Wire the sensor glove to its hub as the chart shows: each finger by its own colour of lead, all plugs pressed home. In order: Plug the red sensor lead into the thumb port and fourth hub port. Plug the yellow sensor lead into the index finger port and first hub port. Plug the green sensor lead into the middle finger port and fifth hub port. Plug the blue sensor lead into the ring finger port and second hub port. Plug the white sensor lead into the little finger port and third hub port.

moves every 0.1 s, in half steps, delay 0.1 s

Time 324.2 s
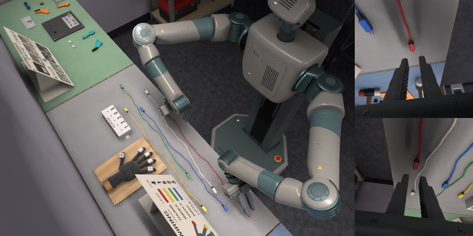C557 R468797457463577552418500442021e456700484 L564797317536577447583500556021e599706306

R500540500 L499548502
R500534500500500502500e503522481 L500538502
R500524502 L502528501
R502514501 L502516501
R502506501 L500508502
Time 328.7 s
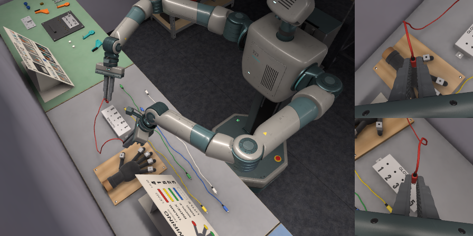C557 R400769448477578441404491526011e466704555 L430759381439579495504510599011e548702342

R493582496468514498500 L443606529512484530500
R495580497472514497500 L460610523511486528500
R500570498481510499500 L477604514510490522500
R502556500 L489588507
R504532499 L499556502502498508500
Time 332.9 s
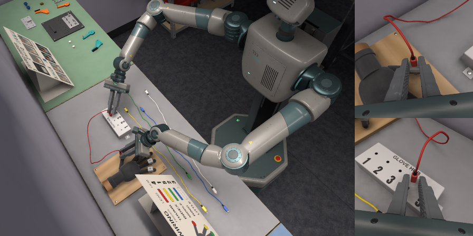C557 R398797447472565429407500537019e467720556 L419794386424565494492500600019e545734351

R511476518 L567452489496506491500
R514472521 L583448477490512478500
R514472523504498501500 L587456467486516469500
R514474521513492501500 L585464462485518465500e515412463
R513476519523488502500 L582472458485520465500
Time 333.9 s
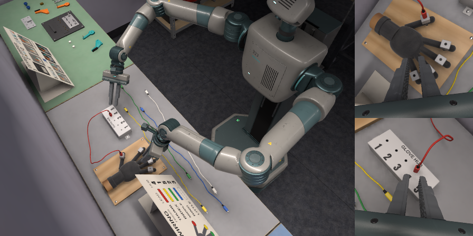C557 R402788456478581445403488522019e468711559 L451781372452587493517517597019e555709334

R516476514543480506500 L574490452485516467500
R516476514541480506500 L574492450485516467500
R520476513540480504500 L573494448485516467500
R522478513542480504500 L573496448485518467500
R523482511543480506500 L571496449485518467500
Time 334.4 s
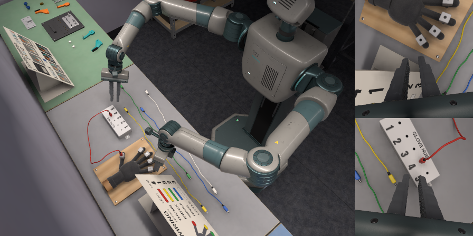C557 R406782459481594472402480500019e464703549 L468779360476596486536522591019e559700330

R525486508543480506500 L571498449486516469500
R527492508543480506500 L571500447486516469500
R528500505543480506500e478472429 L571502447484516469500
R527508501543480506503 L571504449483516467503
R524516498543480506500 L571508447483516467500
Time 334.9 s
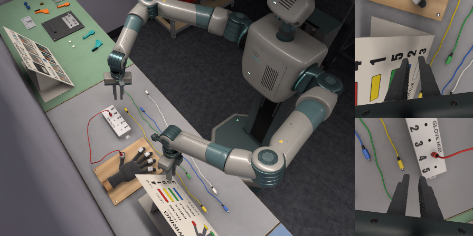C557 R411781461479598498404479479019e460698540 L482780350495597478551521583019e561697328

R520520497541480506500 L569508447485516467500
R515524496541480506500 L569510447486516469500
R514524497541480506500 L569512447486516469500
R512526497542480504500 L569514447484518469500e497498503
R510526498543480506500 L567518448484518469500
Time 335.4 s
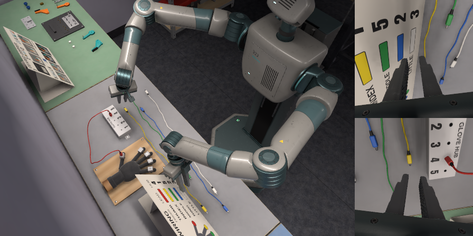C557 R414787460472592527411486457022e456696519 L499783337517592465567515572022e563696328

R508526498541480506500 L566522450486518469500
R506526499541480506500 L566528450485516467500
R506526499541480506500 L564536453485516467500
R506526499534484506500 L555546457484516471500
R504526499521488503500 L545558466487514474500
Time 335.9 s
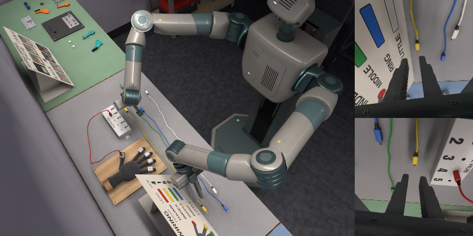C557 R415794460463579549419498441022e454699500 L512790326533582452579505561022e562699328

R502520500 L531552477491510482500
L518532489
L507510496497502497500
hold
R504498499
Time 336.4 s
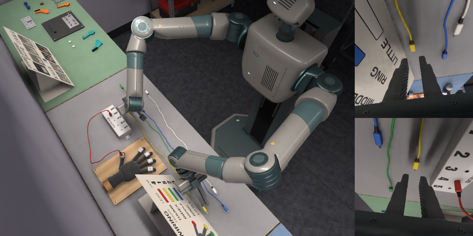C557 R415797460461577551420500439022e454701497 L516797323537576447582500558022e560704329

hold
hold
hold
R502498501 L500496502
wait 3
R500518500 L505520503
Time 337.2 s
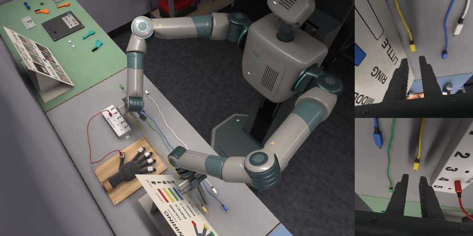C557 R415797460461577551420500439022e454701497 L516797323537576447582500558022e560704329

R500538498500498500500e499542494 L507538502
R500548498500496500500e498554490 L507550502500502500500
R500544500 L504544501
R502532500500498502500 L503532503
R504522501 L502520501
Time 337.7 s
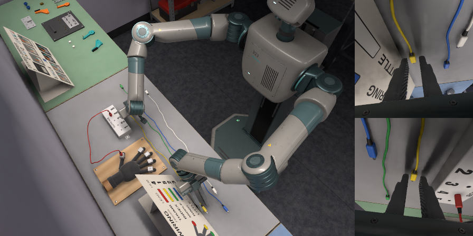C557 R415806459461577551421500438022e454709497 L516806324537576447582500557022e559710330

L502510501
L504504499
hold
R502502501500500500478 L502502500500500500478
hold
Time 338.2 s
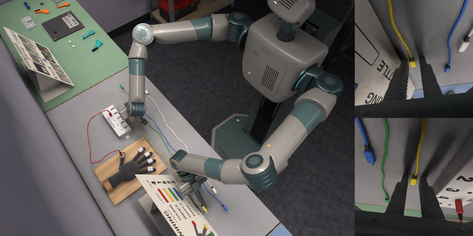C557 R415807459460576551422500438020e454710496 L516807324537576447582500557021e558711330

hold
hold
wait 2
R502478500 L500466500503498503500
R502450500496502499500 L497430503504496509500
R501422498485508498500 L490392511509490518500
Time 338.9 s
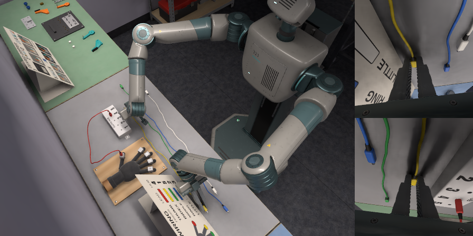C557 R414805459460577550421500438011e454708497 L516802324536578448582501558011e560707329

R503410497472514495500 L487380520513484528500
R503406495464518495500 L476378529517482533500
R502408491461520493500 L467384533517480535500
R501410487461520493500 L457392540517480533500e529440491
R500412485461520493500 L450396546517480535500e522446496
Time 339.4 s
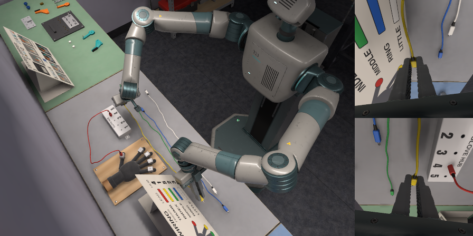C557 R415787458468588536415490449011e454699510 L511779329523589460573512567011e568694323

R501412481459520494500 L444404556517480535500e513452503
R503412479459522494500 L441408561517480535500
R504412476459522494500 L436418564517480535500
R503414470461520493500 L431424567517482535500
R502416467461520493500e511480534 L425434571518482537500
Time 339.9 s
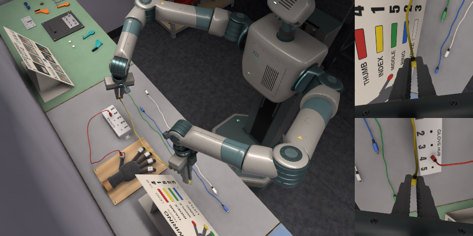C557 R415767453476596511407481468011e457692525 L497759342504596474557520580011e572682324

R500418461462520495500e509484527 L422442576518482537500
R502424452460520496500e507488521 L419452579518480537500
R502432444460520496500e506492515 L416458582518480537500
R502450434459520494500 L414470582518482537500
R501470423459520494500 L412480583518482537500
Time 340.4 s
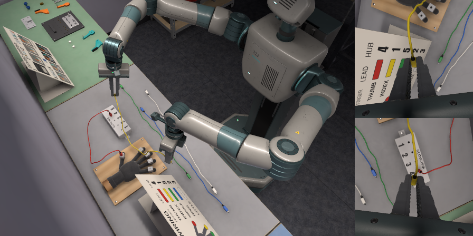C557 R414750442480596482403479491011e460689533 L476747361478596486537522590011e566679329

R501506425459520494500 L412496584518482537500
R501538432460520496500 L414508584518480537500
R501564448458520496500 L416524583516482537500e457536527
R502574460458520496500 L418538581516482537500e457546527
R503580472457520494500 L426558575516482537500e460562523
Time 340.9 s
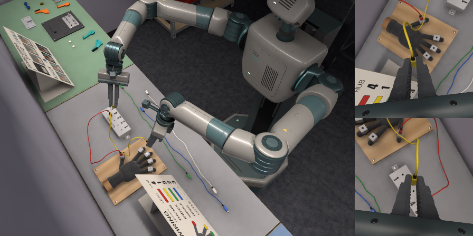C557 R414758428480588457402484513011e459698536 L456749379454588492517517597011e557685335

R505586478459520494500 L433574567518482539500e463582518
R504588484459520494500 L446592555518480539500e470598512
R505590488460520496500 L456606546518482537500
R504588493460520496500 L470614535518482537500
R505586495462518497500 L480616526515484535500
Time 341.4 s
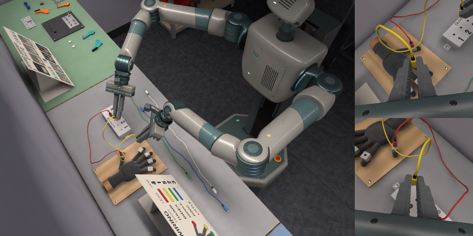C557 R414776424475574437405494530011e461709544 L444767391434575494500508600011e552700338

R504574499473512499500 L489606515511486528500e503628505
R506560499 L498588507506492517500e504592507
R504536501 L500552502e502554508
R506518500500500500500 L504524501e501526504
Le500510502
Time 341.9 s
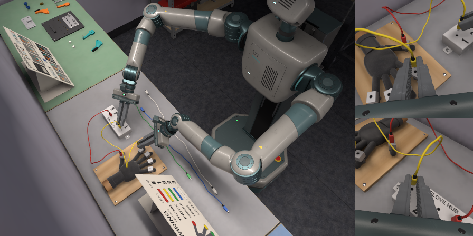C557 R414790424472564429407500537011e463720547 L441786393424565494492500600011e552724338

R504498499
hold
hold
hold
R502510501 L503510497
R502520501 L503522495
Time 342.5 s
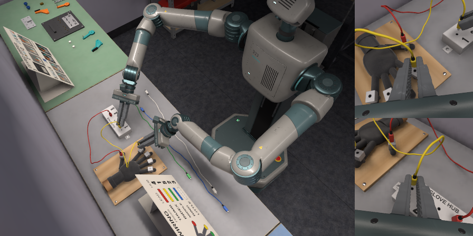C557 R414790424472564429407500537011e463720547 L442787393424565494492501600011e552725339

R502524501 L503526495
R502520500 L501522498
R504518499 L504520499e499512504
R504520499 L504520501e501516504
R502530500 L502530500e500518506
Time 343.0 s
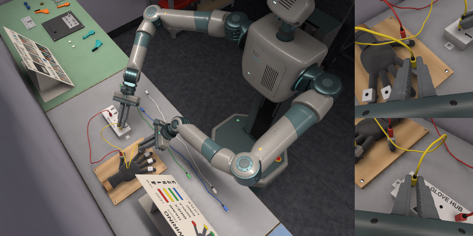C557 R414795424472564429407500537011e463723547 L442791393424564494492501600011e553729339

R502534500 L502534500e498522509
R502534500 L502534500501500498500e498514507
R502528500 L502528500e496510507
R502512500 L502512500
R502504500 L502504500
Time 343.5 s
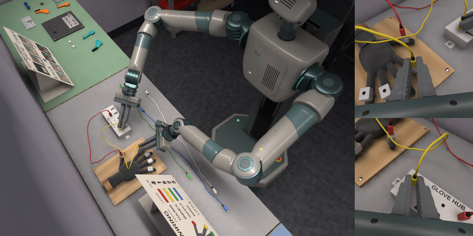C557 R414797424471562427407500537011e463725546 L442794393422562493492501600011e553731339

R502502500 L502502500
hold
hold
R502502500502500500510 L502502500500500498510
R502502500502500500508 L502502500500500498508
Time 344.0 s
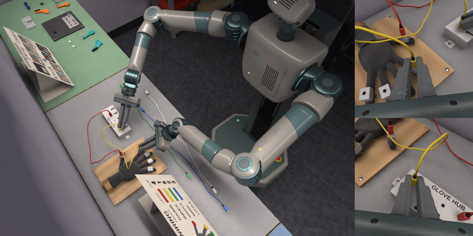C557 R414797424472564428407500537011e463724546 L442793393423564494492500600011e553730339

hold
hold
R507492504 L508492500
R513476526502498501500e504478517 L527478499
R516458547506498500500 L545462499500500498500
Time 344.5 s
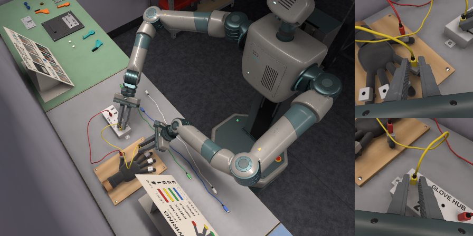C557 R414797424472564429407500537019e463723547 L442794393424565494492500600019e553730339

R515450560517492502500 L557454496495506487500
R514452562530486503500 L558456491490514476500
R510460562538482503500 L555464488485518467500
R505468561542480504500 L553470482482520461500
R502472564542480504500e497478497 L555472480481520459500e493400504
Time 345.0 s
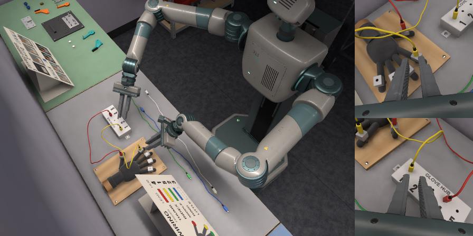C557 R416788436475574437405493530019e465714553 L452786392431572495499506600019e555718334

R500474566542480504500e494464491 L556474477481522459500e496406507
R499478568542480504500 L557478473482522461500
R495480567542480504500 L557482471482520461500
R493482568542482504500 L556484469482520461500
R491486568542482504500 L556488469484520461500
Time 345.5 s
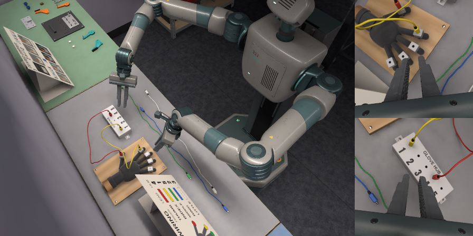C557 R415783451480589460402483511019e465707553 L464781386454589492519518597019e555699335

R491488568542482504500 L556492467482520461500
R491490568542480504500 L556494467482520461500
R488492567542480504500 L553496466482520461500
R489496569543480506500 L553498466482520461500
R486498568543482506500 L553502464482520461500
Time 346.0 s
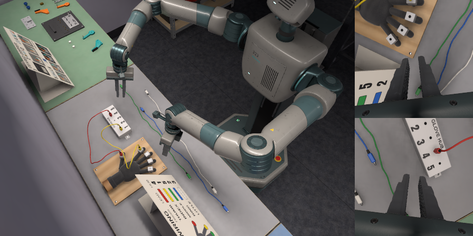C557 R412781468482598489403480489019e464702549 L477779379483597484541522588019e553691339

R488500567543482506500 L553506464482520461500
R487504569542482504500e488486470 L553508464482520461500
R486506568542482504500 L553512464482520461500
R486510568542482504500 L551516464482520461500
R488514565543482506500 L549522465482520461500
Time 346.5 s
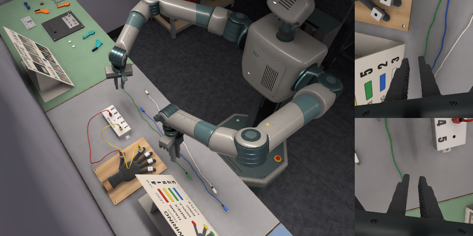C557 R408782483478596518406484469019e462700545 L488781371508596472561518577019e548691344

R487520563541480506500 L545526466480520462500
R487526561541480506500 L543532468480520464500
R488534559540482504500 L538538472480520464500
R491540552540482504500 L533544475482520463500
R493550537536484505500 L525550483485518467500
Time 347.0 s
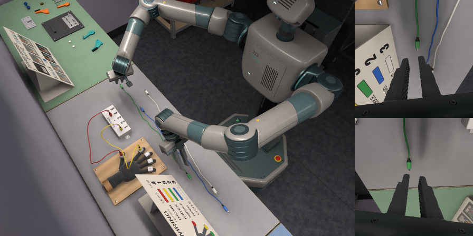C557 R405787496471587540412492453019e460701541 L496788364527586457575509566019e543695349

R496554526530486505500 L517552487487514474500
R499538513 L511538493
R501518506509496502500
hold
R504496499500500500500
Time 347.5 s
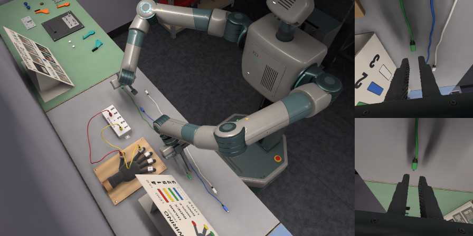C557 R404797501464576554417500445019e458706535 L499797362537577448581500558019e538704357

L502498500500500500500
L502498500
R502502500 L502502500
R502518501 L502518501500502500500
R503536503500498500500e497512486 L502536501500504500500
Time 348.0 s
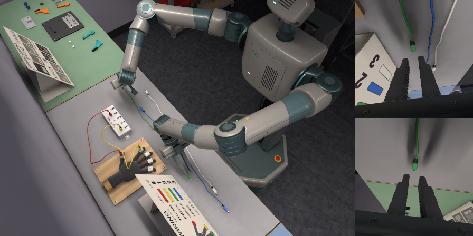C557 R404797501465577553417500445019e458706535 L499797362537577448581500558019e538704357

R503544503 L504546501e491534513
R502542501 L504544501500504500500
R502530500 L502530501
R504522499 L502522501
R502508500
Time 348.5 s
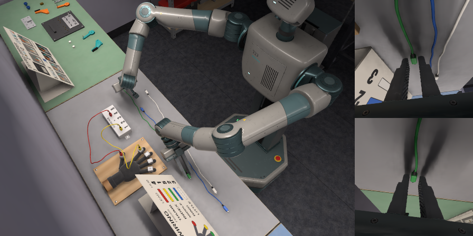C557 R404806502464577553417500444019e457708532 L500806362537576447583500556019e537710358

L504504499
hold
R502502500500498500481 L502502500500500500481
hold
R504502501
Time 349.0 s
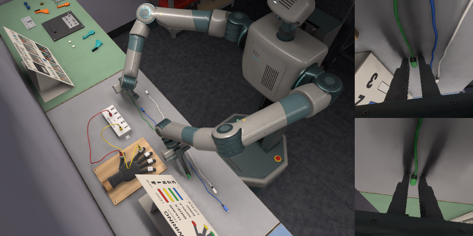C557 R404807501463576553418500443011e457709531 L500807362536576447583500556011e537711359

hold
hold
L503502497500500502500
hold
hold
hold
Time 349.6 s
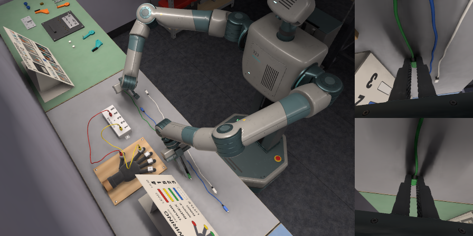C557 R404807501463576553418500443011e457709531 L500807362536577447583500556011e537711359

R502468500496502499500 L501466498501498504500
R502434500489506499500 L500432500504494509500
R500402494479512497500 L497400503509488520500
R504394493468516496500 L495394505516484529500
R501396487462518495500 L489394507517480535500
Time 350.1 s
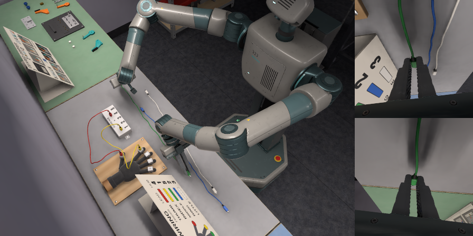C557 R403794501467583546415495448011e460703540 L499793363530582452579506561011e541699352

R497398482460520496500 L484396508520478536500
R496402476460520496500 L476398512520478536500
R495402472460520496500 L472400513518478537500
R493404467460518496500 L469402516518478537500
R492404463458520496500 L464404522518480539500e543446473
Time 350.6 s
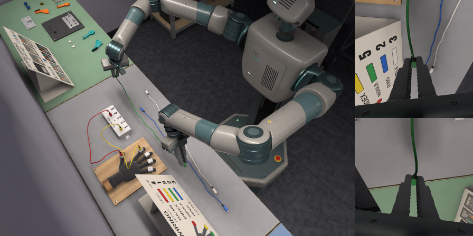C557 R402774496475594525408485463011e464698550 L494773365514593467566516573011e551686342

R493410456458520496500 L458408523520480538500
R491412449458520496500 L451414525520480538500
R489420441460518496500 L443420529520478538500
R485426434460518496500 L438428532518478539500
R483440424460520496500e493484481 L429438537518480539500
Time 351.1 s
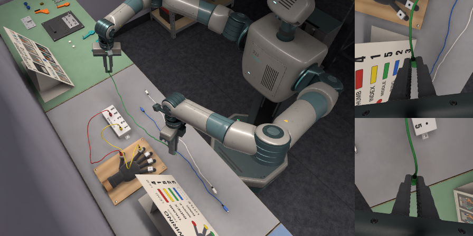C557 R399754484480598494403480485011e467694554 L481752371487598482545522587011e560675336

R482454416458520496500 L424452540518480539500
R481480410458520496500 L418474544518480539500
R481506410456518497500 L416496544518480539500
R483536418456520497500 L420524541518480539500
R486558429456520497500 L427548537518480539500
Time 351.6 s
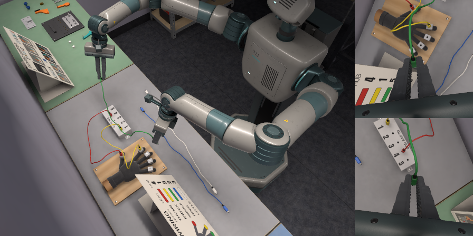C557 R395750466481593469402482505011e465694551 L465747380464593490527520594011e559676337

R490576445458520496500 L442570533519480541500e487564489
R493586456458518496500 L455584526519480541500
R496592470458520496500 L468594519519480541500
R498594478456520497500 L477600514518480539500
R500598485456520497500 L486602512518480539500
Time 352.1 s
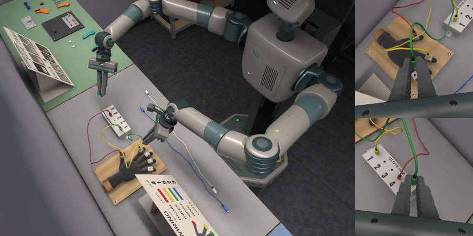C557 R392768455478580444403490524011e466705554 L452764386440580494506512599011e556690335

R501598489458518496500 L492602508518480537500
R501592496468514498500 L498594507514484530500e510628489
R502580500481510499500e501542498 L499582502509490520500
R504552501 L500552502
R504524501
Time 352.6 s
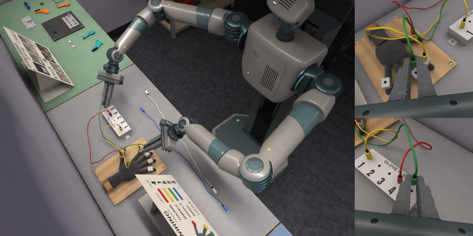C557 R392789453472564429407501537011e469719559 L450786387424565494492500600011e558720332

L504504499500500502500
hold
hold
hold
R502510500 L502508500
R502520500 L504518499
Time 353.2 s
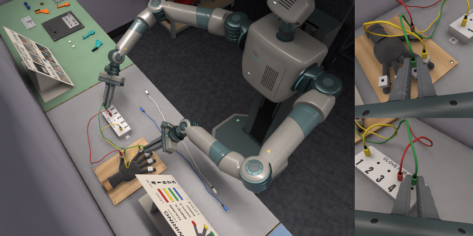C557 R392790453472565429407500537011e468719559 L450787387424564494492500600011e558721331

R502524500 L504524499
R502520500 L503520497
R504518499 L502518500
R504518499 L504520499
R502528500 L502528500
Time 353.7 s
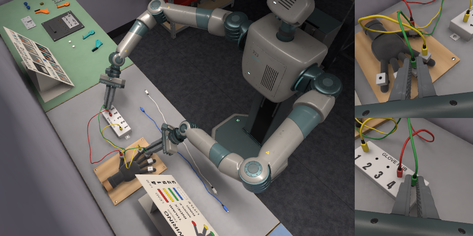C557 R392795454472564429407500537011e468722557 L450791387423564494492500600011e558725332

R502534500500500500500 L502534500
R502534500 L502532500
R502528500 L500528500
R502512500 L502512500e493488504
R502504500 L502504500
